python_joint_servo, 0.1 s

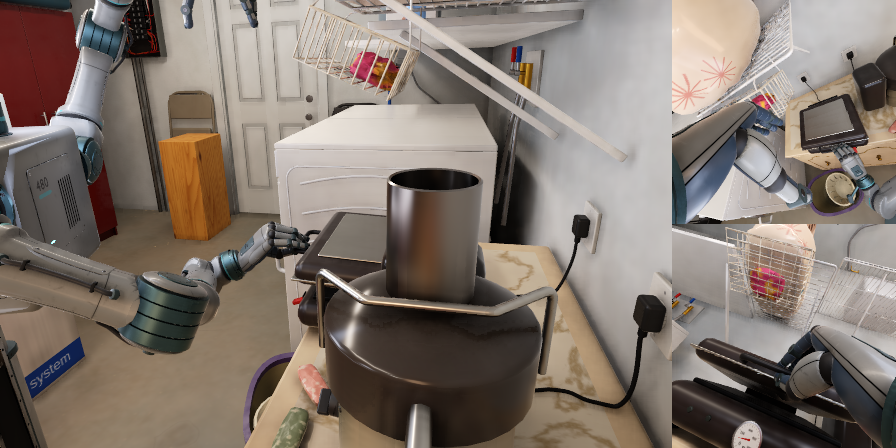R joints 66 8 71 97 -91 127 -112, 528 120 122, 95 11 -28, 29 -11 95, 0, tips 15 43 121, 21 57 121, 4 50 122, -13 51 120, -28 66 108. L joints 170 38 66 86 -18 -120 85, 408 146 560, 0 0 -100, -100 -3 0, 93, tips 15 10 122, 21 -103 119, 4 -105 123, -13 -106 119, -28 -102 98. Torso joints 761. Camera 491 -742 479, 12 93 -34, 99 -14 -3
right.servo_j([1.144, 0.144, 1.244, 1.696, -1.591, 2.211, -1.959])
right.gripper.move(0.000)
right.move_thumb(0.015, 0.043, 0.121)
right.move_index(0.021, 0.057, 0.121)
right.move_middle(0.004, 0.050, 0.122)
right.move_ring(-0.013, 0.051, 0.120)
right.move_little(-0.028, 0.066, 0.108)
left.servo_j([2.961, 0.666, 1.148, 1.504, -0.309, -2.101, 1.488])
left.gripper.move(0.093)
left.move_thumb(0.015, 0.010, 0.122)
left.move_index(0.021, -0.103, 0.119)
left.move_middle(0.004, -0.105, 0.123)
left.move_ring(-0.013, -0.106, 0.119)
left.move_little(-0.028, -0.102, 0.098)
torso.move(0.761)

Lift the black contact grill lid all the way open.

right.servo_j([1.192, 0.170, 1.283, 1.763, -1.551, 2.198, -2.000])
right.move_thumb(0.018, 0.063, 0.111)
right.move_index(0.021, 0.050, 0.119)
right.move_middle(0.004, 0.046, 0.120)
right.move_ring(-0.013, 0.052, 0.120)
right.move_little(-0.028, 0.067, 0.108)
left.servo_j([2.963, 0.667, 1.148, 1.507, -0.309, -2.101, 1.490])
